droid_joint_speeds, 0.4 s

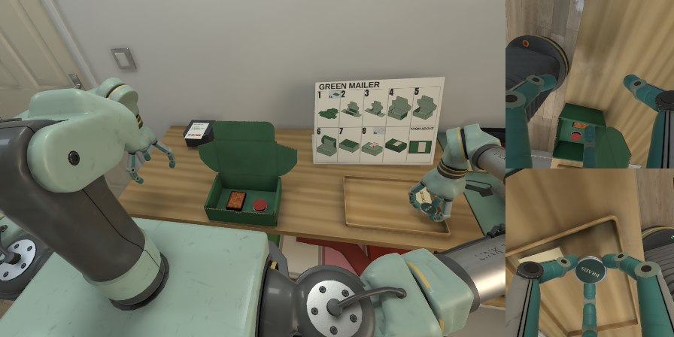R joints 99 69 -114 82 -112 90 35, 470 -528 856, 0 0 -100, -65 76 -1, 39, tips 0 -27 146, 24 14 146, -24 14 146. L joints 104 57 -93 114 -119 117 63, 438 293 991, 0 0 -100, 70 71 0, 100, tips 0 58 147, 50 -29 146, -50 -29 146. Torso joints 324. Base. Camera -69 -185 1506, 70 21 -69, 19 -98 -11

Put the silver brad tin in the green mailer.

[0.24, -0.12, 0.00, 0.49, -0.06, 0.21, 0.33, 0.83, 0.000, 0.000, 0.000, 0.000, 0.000, 0.000, 0.000, 0.000, 0.000, -0.01, 0.00, 0.00, 0.00, 0.00, -0.01, 0.00, 0.29, 0.000, 0.000, 0.000, 0.000, 0.000, 0.000, 0.000, 0.000, 0.000, 0.002, 0.000, 0.000, 0.000]
